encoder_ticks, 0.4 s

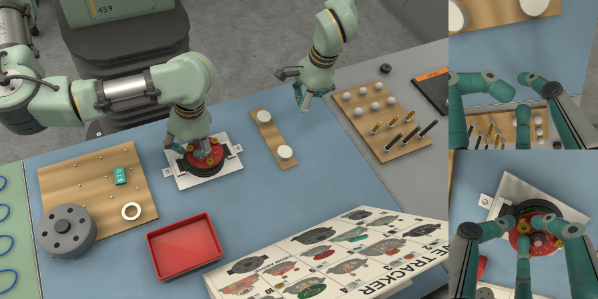R joints 89 7 -85 90 -130 117 137, 474 40 63, 0 0 -100, 5 100 0, 24, tips 0 -20 147, 17 10 147, -17 10 147. L joints 98 63 -94 107 -123 112 -152, 459 358 79, 0 0 -100, -94 -34 -1, 9, tips 0 0 147, 16 -10 108, -16 -10 109. Torso joints 256. Base. Camera 845 -93 721, -44 27 -86, 40 91 8
3061,2131,1083,3077,568,3374,3605,24,0,-20,147,17,10,147,-17,10,147,3163,2761,981,3264,650,3327,314,9,0,0,147,16,-10,108,-16,-10,109,256,0,0,2048

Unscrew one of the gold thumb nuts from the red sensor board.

3047,2130,1098,3079,543,3394,3734,24,0,-20,147,17,10,147,-18,10,147,3163,2761,981,3264,650,3327,314,10,0,-1,147,16,-10,109,-16,-10,109,256,0,0,2048
